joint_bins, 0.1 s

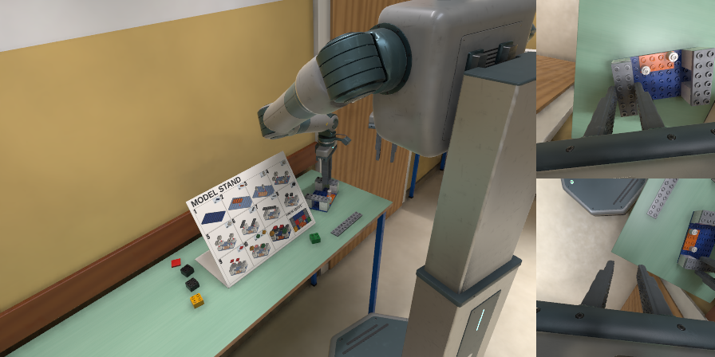R joints 48 48 -81 137 54 -94 141, 361 -201 209, 0 0 -100, 83 56 0, 39. L joints 58 0 -98 66 -117 72 -74, 557 -84 62, 0 0 -100, -56 83 0, 31. Torso joints 915. Base. Camera -450 701 853, 76 -39 -52, -49 -87 -8

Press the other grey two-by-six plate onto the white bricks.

128 128 128 128 128 128 128 77 129 129 128 131 128 129 130 0 128 128 128 128
